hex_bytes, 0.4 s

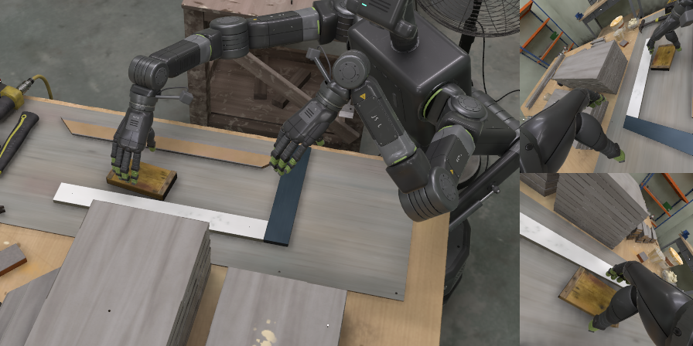R -247 1436 1276, 0 100 0, -35 0 -94, 94, tips 15 -8 124, 21 101 125, 4 101 125, -12 102 122, -27 100 104. L 108 1254 1152, 0 100 0, 84 0 54, 96, tips 15 12 123, 21 -106 124, 4 -106 125, -13 -107 122, -28 -104 102. Camera 2299, 2 75 66, 100 -2 0

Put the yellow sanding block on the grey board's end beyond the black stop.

7C283A84E8008008000618008008008008008008008008008008008007FD811801800800800800800800000800800800800800800800800800800800800800800800
